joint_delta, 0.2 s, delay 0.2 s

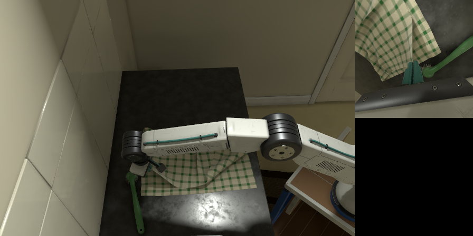R joints 49 54 50 -13 80 19, 713 -656 95, -20 -9 -97, 89 40 -23, 2. Camera 1033 -153 1096, -44 -46 -77, -69 72 -3

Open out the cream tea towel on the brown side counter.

R473542466486498507503
